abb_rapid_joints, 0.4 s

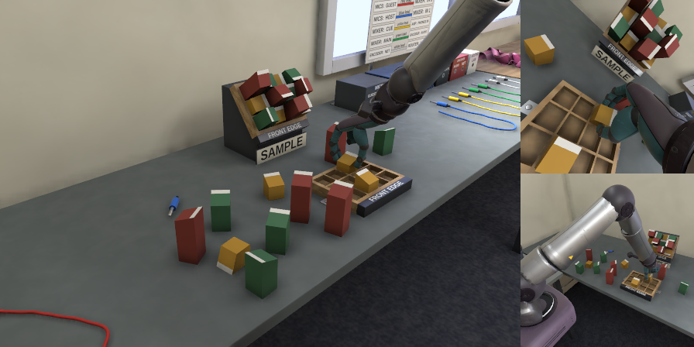R joints 29 60 11 85 -95 -7 70, 643 -173 52, 1 0 -100, 100 1 1, 42, tips 14 19 124, 23 75 125, 7 76 125, -10 43 56, -22 42 51. Torso joints 755. Base. Camera 96 614 502, 65 -60 -46, -67 -74 0
MoveAbsJ [29.3,60.4,10.5,85.4,-95.2,-7.2,70.2], vmax, fine, tool0;
g_MoveTo 41.8;
Set_thumb [14.3,18.5,124.1];
Set_index [23.5,75.1,125.3];
Set_middle [6.6,75.6,125.4];
Set_ring [-9.8,42.7,55.8];
Set_little [-21.9,41.7,50.6];
Set_torso [755.0];
Set_base [0.0,0.0,0.0];

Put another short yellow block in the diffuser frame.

MoveAbsJ [24.3,56.5,3.8,84.4,-107.6,-21.2,76.4], vmax, fine, tool0;
g_MoveTo 59.5;
Set_thumb [15.3,9.5,124.1];
Set_index [23.4,84.7,125.3];
Set_middle [6.5,84.7,125.4];
Set_ring [-9.7,41.0,62.8];
Set_little [-21.5,39.6,56.4];
Set_base [0.1,-0.1,0.0];
